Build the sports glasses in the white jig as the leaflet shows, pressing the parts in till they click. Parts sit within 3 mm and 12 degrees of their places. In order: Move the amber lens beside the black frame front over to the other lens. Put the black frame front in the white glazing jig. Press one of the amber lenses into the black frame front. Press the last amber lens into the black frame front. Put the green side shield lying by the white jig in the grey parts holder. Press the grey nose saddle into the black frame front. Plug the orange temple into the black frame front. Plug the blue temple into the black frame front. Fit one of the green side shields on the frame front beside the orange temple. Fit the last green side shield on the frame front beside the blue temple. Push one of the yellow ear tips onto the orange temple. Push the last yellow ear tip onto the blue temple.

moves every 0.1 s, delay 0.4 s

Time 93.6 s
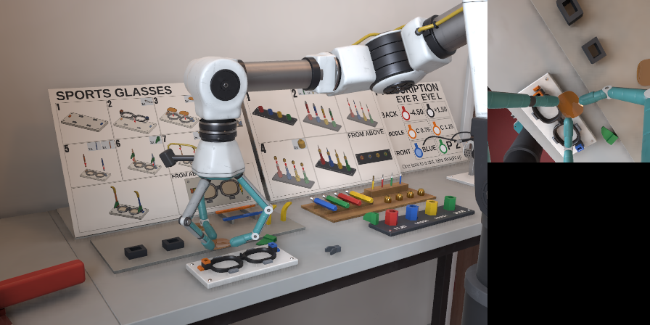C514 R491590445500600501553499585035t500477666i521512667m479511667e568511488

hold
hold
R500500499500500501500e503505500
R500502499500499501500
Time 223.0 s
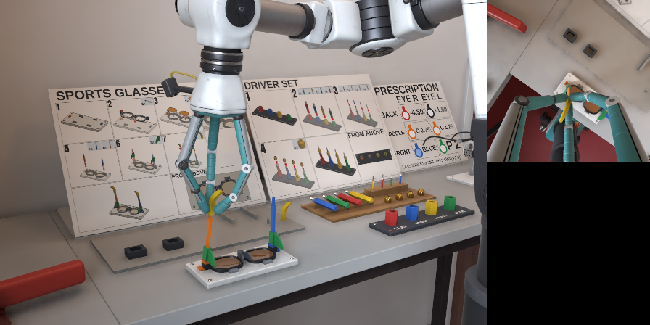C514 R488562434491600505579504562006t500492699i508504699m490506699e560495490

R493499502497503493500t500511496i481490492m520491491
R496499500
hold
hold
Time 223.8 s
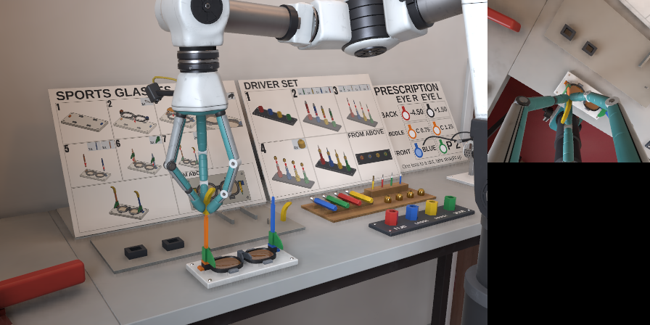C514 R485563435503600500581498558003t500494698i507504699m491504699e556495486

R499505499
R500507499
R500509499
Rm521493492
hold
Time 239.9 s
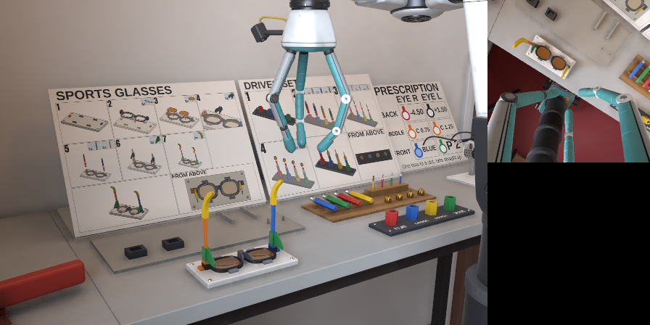C514 R524541447500600501582499557040t500474699i523513699m477514699e584479510

hold
hold
hold
hold
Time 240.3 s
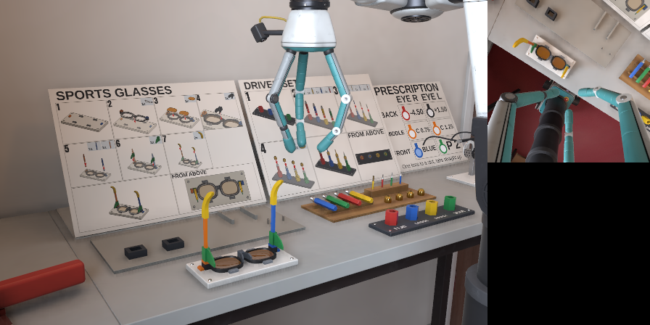C514 R524541447500600501582499557040t500474699i523513699m477514699e584479510

done
